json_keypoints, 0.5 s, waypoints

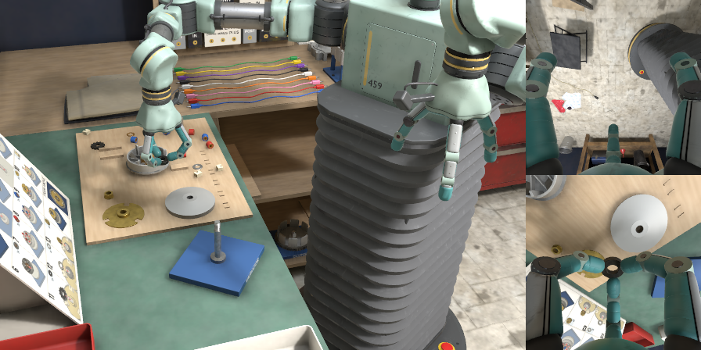R 481 -333 909, 0 0 -100, 17 99 0, 23, tips 0 -21 132, 17 9 132, -16 10 132. L 402 272 1133, 0 0 -100, 0 -100 0, 142, tips 0 82 147, 71 -41 147, -71 -41 147. Base. Camera 1159 589 1601, -62 -57 -54, -68 73 2
{"right": {"points": [481.4, -332.5, 1028.8, 477.8, -354.0, 908.9, 484.9, -311.7, 908.8], "thumb": [0.0, -20.8, 132.3], "index": [16.6, 9.0, 132.4], "middle": [-16.2, 9.5, 132.5]}, "left": {"points": [401.8, 271.8, 1253.4, 401.6, 190.9, 1133.3, 401.5, 353.0, 1133.4], "thumb": [0.0, 82.0, 146.6], "index": [71.1, -41.1, 146.5], "middle": [-71.1, -41.1, 146.5]}, "base": [0.0, 0.0, 0.000]}

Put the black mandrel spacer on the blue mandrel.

{"right": {"points": [530.4, -120.2, 1029.4, 529.8, -134.5, 909.4, 531.6, -106.0, 909.4], "thumb": [0.0, -13.8, 128.3], "index": [6.7, 4.4, 126.4], "middle": [-7.2, 3.5, 126.4]}, "left": {"points": [401.6, 272.8, 1253.4, 401.5, 191.7, 1133.4, 401.4, 353.8, 1133.4]}}
